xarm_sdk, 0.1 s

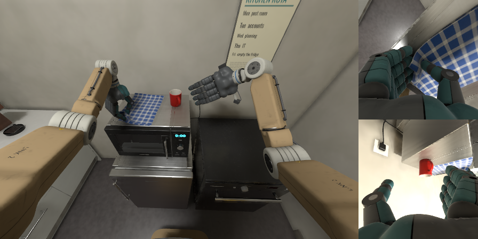R 715 -121 462, 54 57 -62, -72 70 0, 140, tips 0 -84 180, 43 81 184, 14 81 184, -14 81 184, -43 81 184. L 683 363 318, 0 0 -100, 75 -67 0, 20, tips 0 21 179, 43 -25 183, 14 -25 183, -14 -25 183, -43 -25 183. Head 2 42. Camera 106 4 794, 74 2 -67, 3 -100 0
right.set_servo_cartesian([714.6, -120.9, 462.5, 179.6, 51.7, -134.4])
right.set_gripper_position(759)
right.move_thumb(0.0, -84.2, 180.3)
right.move_index(42.7, 81.3, 183.8)
right.move_middle(14.2, 81.3, 183.8)
right.move_ring(-14.2, 81.3, 183.8)
right.move_little(-42.7, 81.3, 183.8)
left.set_servo_cartesian([683.2, 362.9, 317.9, -179.9, -0.2, 48.3])
left.set_gripper_position(110)
left.move_thumb(0.0, 20.7, 178.5)
left.move_index(42.7, -25.3, 183.2)
left.move_middle(14.2, -25.3, 183.2)
left.move_ring(-14.2, -25.3, 183.2)
left.move_little(-42.7, -25.3, 183.2)
head.move(1.9, 41.9)

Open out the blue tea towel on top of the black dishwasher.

right.set_servo_cartesian([715.2, -120.4, 462.2, 179.5, 51.7, -134.4])
right.set_gripper_position(758)
right.move_thumb(0.0, -84.3, 180.1)
right.move_index(42.7, 80.6, 183.8)
right.move_middle(14.2, 80.6, 183.8)
right.move_ring(-14.2, 80.6, 183.8)
right.move_little(-42.7, 80.6, 183.8)
left.set_servo_cartesian([683.2, 362.6, 318.7, -179.8, -0.1, 48.3])
left.set_gripper_position(130)
left.move_thumb(0.0, 23.7, 180.1)
left.move_index(42.7, -24.5, 183.4)
left.move_middle(14.2, -24.5, 183.4)
left.move_ring(-14.2, -24.5, 183.4)
left.move_little(-42.7, -24.5, 183.4)
